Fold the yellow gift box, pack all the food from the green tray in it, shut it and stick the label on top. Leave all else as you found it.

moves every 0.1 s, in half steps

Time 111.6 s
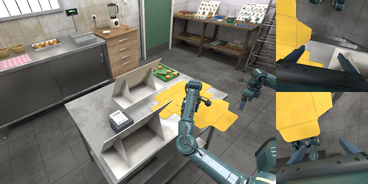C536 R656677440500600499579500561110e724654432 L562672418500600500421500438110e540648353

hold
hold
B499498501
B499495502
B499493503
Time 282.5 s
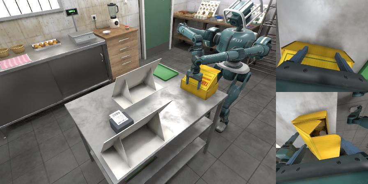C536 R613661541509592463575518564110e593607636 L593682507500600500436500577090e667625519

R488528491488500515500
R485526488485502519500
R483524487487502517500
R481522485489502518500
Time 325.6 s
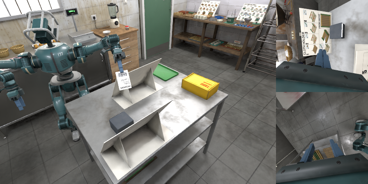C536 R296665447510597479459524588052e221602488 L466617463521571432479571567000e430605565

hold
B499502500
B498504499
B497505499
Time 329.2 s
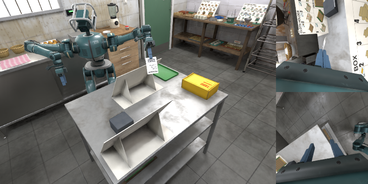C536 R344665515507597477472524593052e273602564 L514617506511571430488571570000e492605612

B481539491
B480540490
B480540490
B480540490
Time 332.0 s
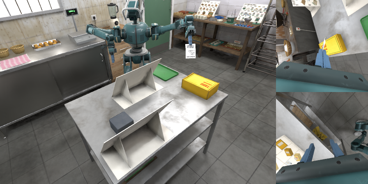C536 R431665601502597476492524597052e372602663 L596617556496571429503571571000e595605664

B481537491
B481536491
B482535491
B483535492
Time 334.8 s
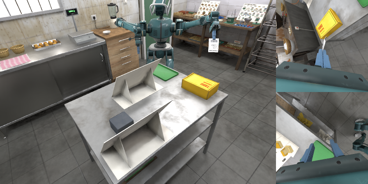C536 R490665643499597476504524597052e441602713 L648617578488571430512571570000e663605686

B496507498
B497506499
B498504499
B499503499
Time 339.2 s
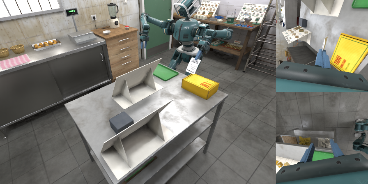C536 R503665673485597482564524573052e509602758 L599637525447570453553571547000e682615598

L561588504500502500500
L561590504
L557588505
L542578507
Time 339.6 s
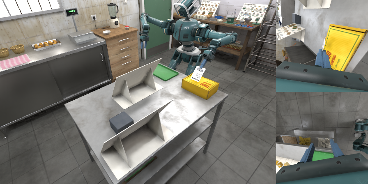C536 R503665673485597482564524573052e509602758 L612656526446570453553571546000e695624601

L528568510
L519558514
L517554515
L515546512
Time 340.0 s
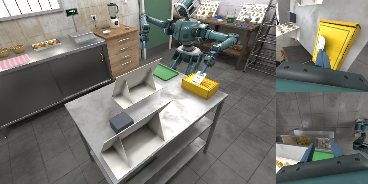C536 R503665673485597482564524573052e509602758 L616668529446570453553571546000e701628604

L512540509
L508536508
L509534507500500500516
L507520506
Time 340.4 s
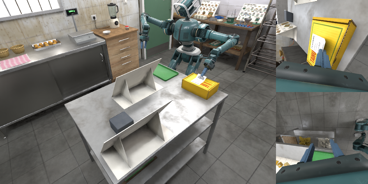C536 R503665673485597482564524573052e509602758 L618676530446570454553571546006e703630605

L503506503
L500500500
L502500501
L513498512
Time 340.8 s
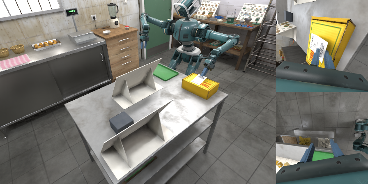C536 R503665673485597482564524573052e509602758 L619676531446570453553571546016e704631606

L525492521
L530478525
L525468521
L513478512
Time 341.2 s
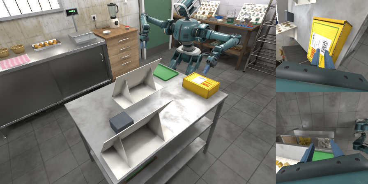C536 R503665673485597482564524573052e509602758 L624671536446570453553571546016e710632610

hold
L500500500
hold
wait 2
L473498478
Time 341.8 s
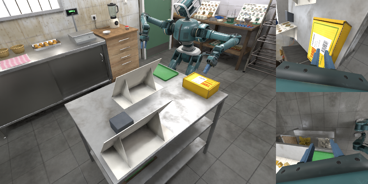C536 R503665673485597482564524573052e509602758 L624671536446570454553571546016e711632610

Re500500500 L446496456500502500500e441474459
L431496448501504498500
L436494447
L442504453500502500500
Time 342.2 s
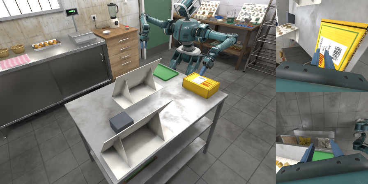C536 R503665673485597482564524573052e509602758 L612670526446571455555570545016e696627601

L448510457
L460516466
L471520478
L487528488
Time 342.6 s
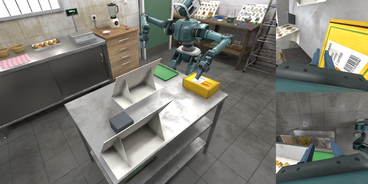C536 R503665673485597482564524573052e509602758 L603673518446571455555571545016e684627597

L497536497
L504530501
L505512504
L505494504
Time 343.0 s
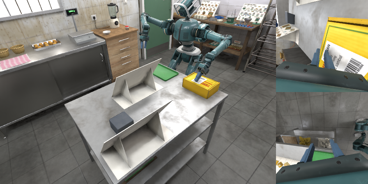C536 R503665673485597482564524573052e509602758 L602677518445570454554572544016e684628596

L507478506
L521474516
L534488528
L528516520
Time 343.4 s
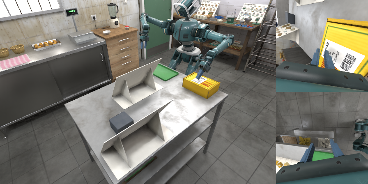C536 R503665673485597482564524573052e509603758 L607674521446571455555571545016e690628599

L511534507
L501532502
L501512502
L503494505
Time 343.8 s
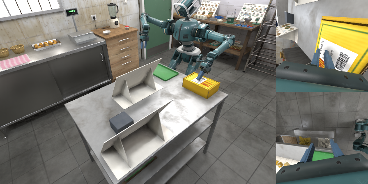C536 R503665673485597482564524573052e509602758 L608677522445570454554572544016e691629599

L507476506
L521474516
L532490527
L526516520
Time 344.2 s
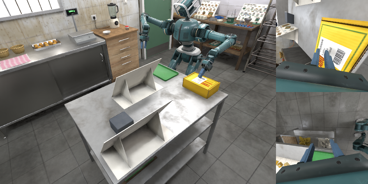C536 R503665673485597482564524573052e509603758 L612674526446571455555571545016e697629601

L511532507e507500504
L501532502
L501512502
L503494505
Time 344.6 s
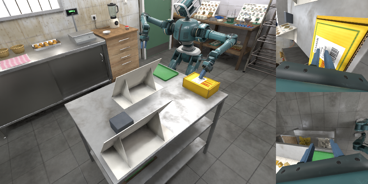C536 R503665673485597482564524573052e509602758 L613677527445570454554572544016e698629602

L505476505
L519474515
L534488528
L527516522
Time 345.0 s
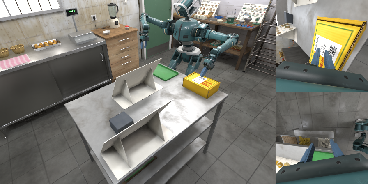C536 R503665673485597482564524573052e509602758 L617674530446571455555571545016e703629605

L511534507
L501532502
hold
L503494503
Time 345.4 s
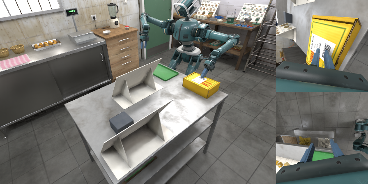C536 R503665673485597482564524573052e509602758 L619678531445570454554572544016e704631606

L503474503
L501460502
L503456503500500500534
L512452509
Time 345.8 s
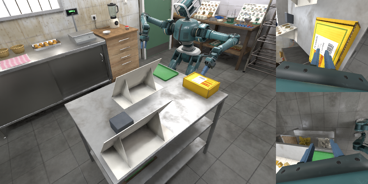C536 R503665673485597482564524573052e509602758 L619671532446571455555571545021e705630607

L522442517
L537438531
L550440538
L553442541
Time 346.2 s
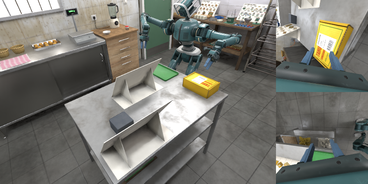C536 R503665673485597482564524573052e509602758 L627658538446571455554571545050e712632612

L549448540
L530468527
L512488509
hold
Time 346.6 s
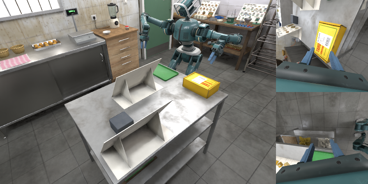C536 R503665673485597482564524573052e509602758 L634651544446571455555571545050e717634616

hold
hold
hold
hold
